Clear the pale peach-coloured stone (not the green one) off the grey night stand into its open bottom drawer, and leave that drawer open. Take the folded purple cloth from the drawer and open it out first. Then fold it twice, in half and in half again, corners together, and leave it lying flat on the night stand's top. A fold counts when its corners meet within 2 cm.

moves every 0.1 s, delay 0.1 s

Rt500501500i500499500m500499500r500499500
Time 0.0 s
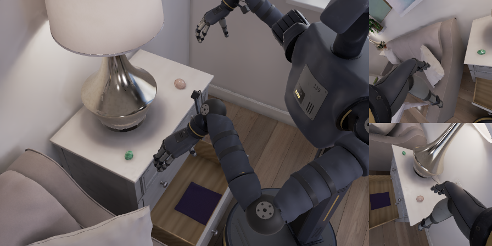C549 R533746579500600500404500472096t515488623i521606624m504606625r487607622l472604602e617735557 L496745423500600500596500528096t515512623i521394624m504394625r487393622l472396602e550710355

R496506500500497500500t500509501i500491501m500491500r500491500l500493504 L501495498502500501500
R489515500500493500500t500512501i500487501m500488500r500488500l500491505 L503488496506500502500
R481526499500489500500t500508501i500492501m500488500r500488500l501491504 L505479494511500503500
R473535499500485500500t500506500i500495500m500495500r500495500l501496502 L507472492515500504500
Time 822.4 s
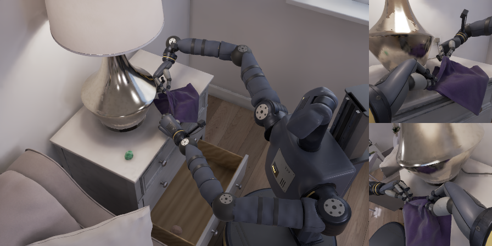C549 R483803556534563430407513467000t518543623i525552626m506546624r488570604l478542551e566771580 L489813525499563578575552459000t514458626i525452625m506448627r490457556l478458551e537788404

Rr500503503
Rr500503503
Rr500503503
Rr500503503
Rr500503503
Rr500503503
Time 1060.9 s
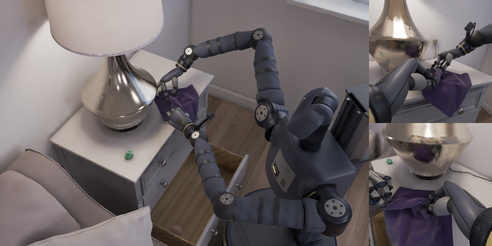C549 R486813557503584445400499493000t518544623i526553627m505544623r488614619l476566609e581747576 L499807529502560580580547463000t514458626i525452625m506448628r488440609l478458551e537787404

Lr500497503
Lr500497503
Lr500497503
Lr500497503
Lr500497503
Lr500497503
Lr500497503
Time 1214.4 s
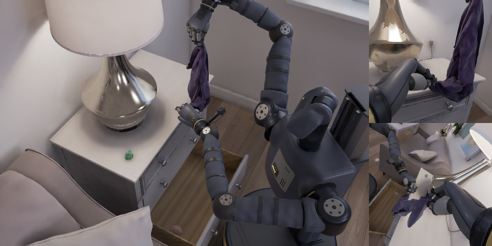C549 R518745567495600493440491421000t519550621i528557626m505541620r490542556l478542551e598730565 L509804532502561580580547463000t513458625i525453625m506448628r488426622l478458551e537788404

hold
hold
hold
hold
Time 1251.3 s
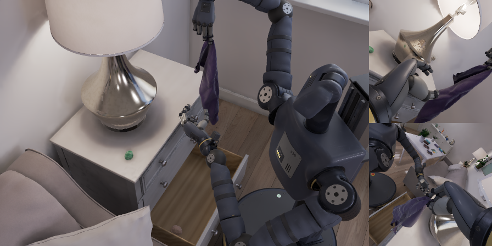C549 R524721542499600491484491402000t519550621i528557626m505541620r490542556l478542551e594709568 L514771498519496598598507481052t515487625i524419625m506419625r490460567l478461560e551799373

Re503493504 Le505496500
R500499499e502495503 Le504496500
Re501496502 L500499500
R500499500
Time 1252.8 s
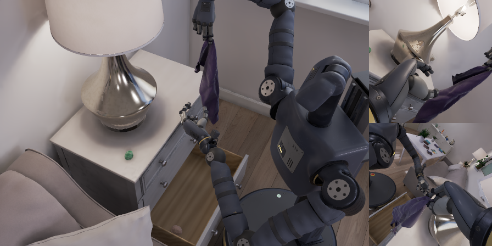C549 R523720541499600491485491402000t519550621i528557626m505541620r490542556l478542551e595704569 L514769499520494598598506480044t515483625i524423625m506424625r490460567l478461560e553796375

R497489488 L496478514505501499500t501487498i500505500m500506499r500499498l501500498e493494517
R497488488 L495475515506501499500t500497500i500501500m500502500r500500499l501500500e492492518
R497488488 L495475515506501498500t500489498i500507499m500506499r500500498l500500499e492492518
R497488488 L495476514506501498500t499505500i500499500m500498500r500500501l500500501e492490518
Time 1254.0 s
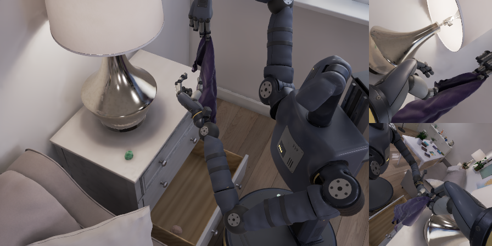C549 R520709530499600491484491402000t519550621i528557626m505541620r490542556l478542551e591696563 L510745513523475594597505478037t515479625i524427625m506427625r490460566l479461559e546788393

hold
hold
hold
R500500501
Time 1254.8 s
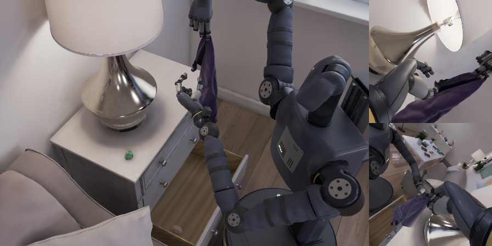C549 R520709530499600491484491402000t519550621i528557626m505541620r490542556l478542551e591696563 L509745513522475594597505478037t515479625i524427625m506427625r490460566l479461559e546788393

hold
hold
hold
hold
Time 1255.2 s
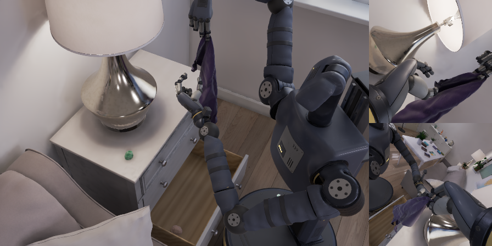C549 R520709530499600491484491402000t519550621i528557626m505541620r490542556l478542551e591696563 L509745513522475594597505478037t515479625i524427625m506427625r490460566l479461559e546788393

hold
hold
hold
hold
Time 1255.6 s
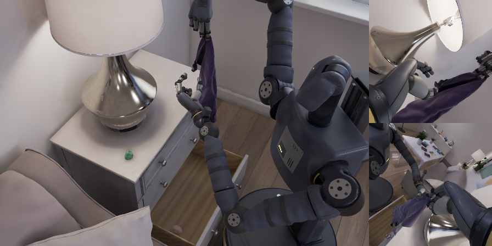C549 R520709530499600491484491402000t519550621i528557626m505541620r490542556l478542551e591696563 L509745513522475594597505478037t515479625i524427625m506427625r490460566l479461559e546788393

hold
hold
hold
hold
hold
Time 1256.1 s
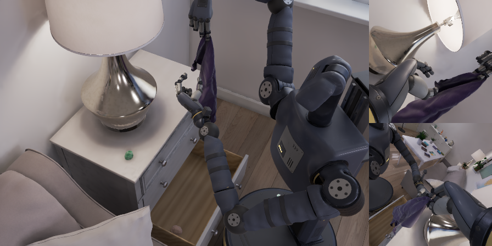C549 R520709530499600491484491402000t519550621i528557626m505541620r490542556l478542551e591696563 L509745513522475594597505478037t515479625i524427625m506427625r490460566l479461559e546788393

hold
hold
hold
hold
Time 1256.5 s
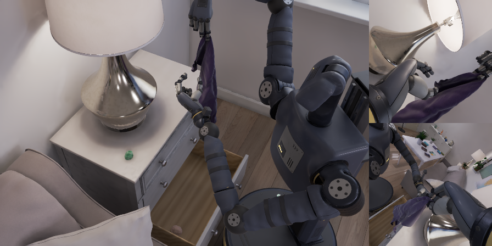C549 R520709530499600491484491402000t519550621i528557626m505541620r490542556l478542551e591696563 L509745513522475594597505478037t515479625i524427625m506427625r490460566l479461559e546788393

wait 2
Le497494497
hold
Le495490495
L500499501
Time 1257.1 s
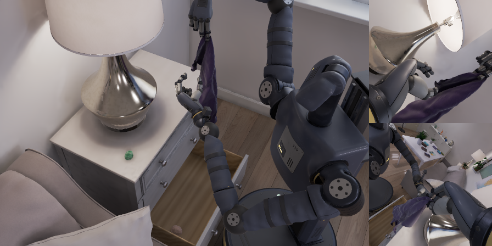C549 R520708530499600491484491402000t519550621i528557626m505541620r490542556l478542551e591696563 L509745513522475594597505478037t515479625i524427625m506427625r490460566l479461559e545787392

L499499502
L499499503499500500500
L498498506498499501500
L497497509497498501500
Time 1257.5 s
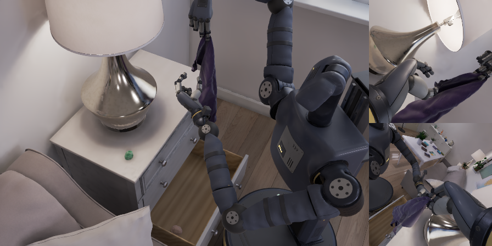C549 R520709530499600491484491402000t519550621i528557626m505541620r490542556l478542551e591696563 L509745514522476594597505478037t515479625i524427625m506427625r490460566l479461559e544784392

L497497511497498501500
L498497512497499501500
L499498513
L501498513
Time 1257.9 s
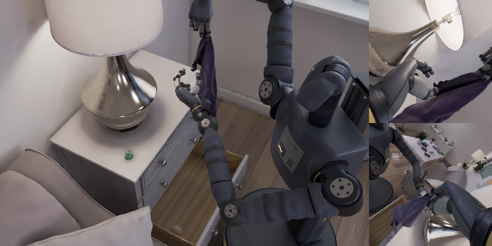C549 R520709530499600491484491402000t519550621i528557626m505541620r490542556l478542551e591696563 L508744519521480596598506480037t515479625i524427625m506427625r490460566l479461559e542780395

L503498513
L504498513e500497512
L504498511
L504498508
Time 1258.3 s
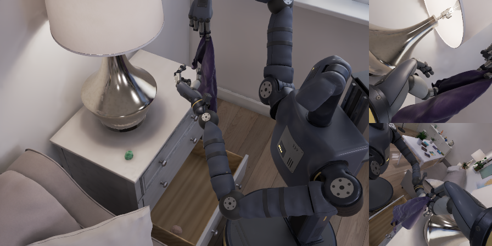C549 R520708530499600491484491402000t519550621i528557626m505541620r490542556l478542551e591696563 L509743525521481596598506480037t515479625i524427625m506427625r490460566l479461559e542779401

L503499505
L502500502
L501500501
hold
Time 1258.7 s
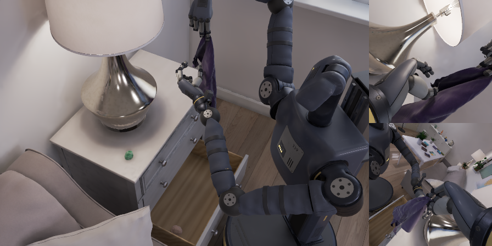C549 R520709530499600491484491402000t519550621i528557626m505541620r490542556l478542551e591696563 L510743527521481596598506480037t515479625i524427625m506427625r490460566l479461559e542778403

hold
hold
hold
hold
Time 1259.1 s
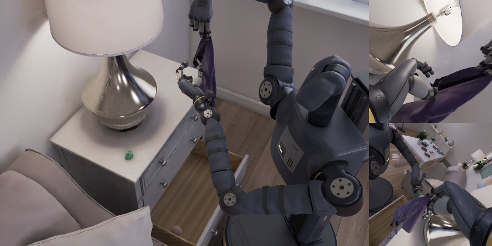C549 R520709530499600491484491402000t519550621i528557626m505541620r490542556l478542551e591696563 L510743528521481596598506480037t515479625i524427625m506427625r490460566l479461559e542778403

hold
hold
hold
hold
hold
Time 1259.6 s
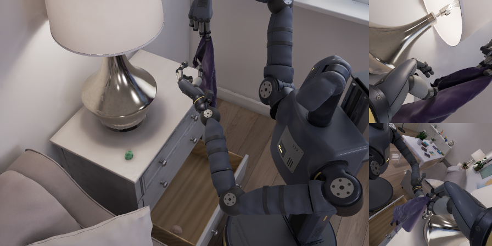C549 R520709530499600491484491402000t519550621i528557626m505541620r490542556l478542551e591696563 L510743527521481596598506480037t515479625i524427625m506427625r490460566l479461559e542778403

hold
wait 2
L500500499500501500500
L501500499500502500500
L501500500499505500500
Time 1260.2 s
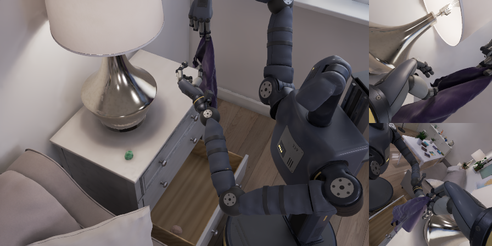C549 R520709530499600491484491402000t519550621i528557626m505541620r490542556l478542551e591696563 L510743527521481596598506479037t515479625i524427625m506427625r490460566l479461559e542778403

L502499500499508500500
L502499500499509500500
R500500499 L501499501499510500500
R501500496e499502502 L501499503499509500500
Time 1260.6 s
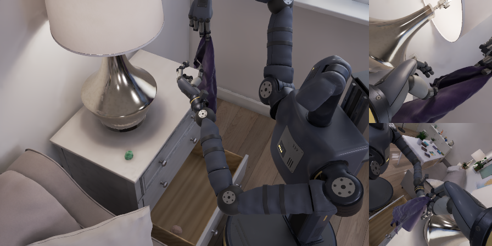C549 R520709530499600491484491402000t519550621i528557626m505541620r490542556l478542551e591696563 L511743528533482593595506468037t515479625i524427625m506427625r490460566l479461559e540773401

R501500494e498504503 L500499504499508501500
R501500494e498505504 L500499504499506501500
R501500494e498504504 L499499503499504500500
R501500495e499502502 L499500502499503500500
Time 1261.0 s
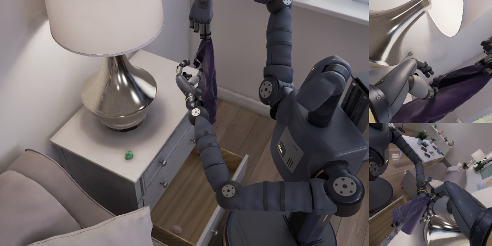C549 R520709527499600491484491402000t519550621i528557626m505541620r490542556l478542551e590697565 L512742529543483589590506458037t515479625i524427625m506427625r490460566l479461559e538766402

R501500496e500501500 L500500501500502500500
L500499501500501500500e499495501
Le499494500
hold
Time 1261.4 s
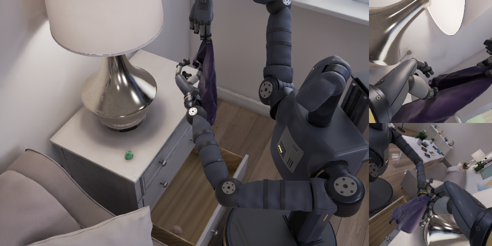C549 R520709526499600491484491402000t519550621i528557626m505541620r490542556l478542551e590698565 L511742530545484588589505455037t515479625i524427625m506427625r490460566l479461559e538764403

hold
hold
hold
hold
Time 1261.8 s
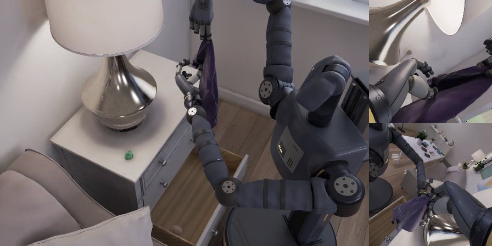C549 R520709526499600491484491402000t519550621i528557626m505541620r490542556l478542551e590698565 L511742530545484588589505455037t515479625i524427625m506427625r490460566l479461559e538763403

hold
hold
hold
hold
